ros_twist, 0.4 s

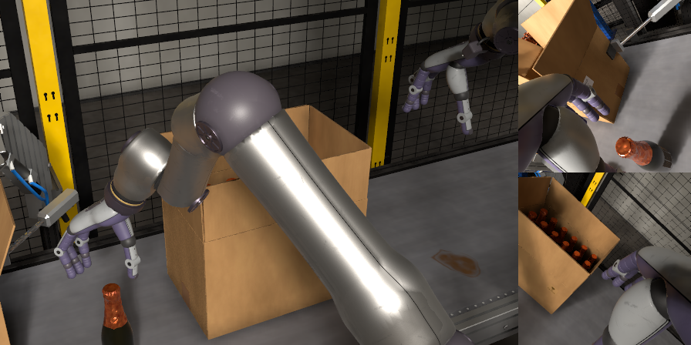R 518 0 475, 0 0 -100, 91 42 0, 106, tips 16 -12 136, 28 115 137, 6 116 138, -18 116 134. L 457 599 266, -9 -4 -100, -48 -87 7, 79, tips 17 -4 137, 27 -99 139, 6 -100 138, -16 -101 134. Camera -492 516 952, 86 -16 -48, -19 -98 0

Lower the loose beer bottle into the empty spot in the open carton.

right_twist: {linear: {x: 0.000, y: 0.000, z: 0.000}, angular: {x: 0.00, y: 0.00, z: 0.00}}
right_gripper: {position: 0.106}
right_thumb: {thumb_x: 0.000, thumb_y: 0.000, thumb_z: 0.000}
right_index: {index_x: 0.000, index_y: 0.000, index_z: 0.000}
right_middle: {middle_x: 0.000, middle_y: 0.000, middle_z: 0.000}
right_ring: {ring_x: 0.000, ring_y: 0.000, ring_z: 0.000}
left_twist: {linear: {x: -0.001, y: 0.002, z: -0.016}, angular: {x: 0.00, y: 0.00, z: 0.00}}
left_gripper: {position: 0.079}
left_thumb: {thumb_x: 0.000, thumb_y: -0.001, thumb_z: -0.002}
left_index: {index_x: 0.000, index_y: 0.000, index_z: 0.000}
left_middle: {middle_x: 0.000, middle_y: 0.010, middle_z: 0.000}
left_ring: {ring_x: 0.001, ring_y: 0.006, ring_z: 0.000}
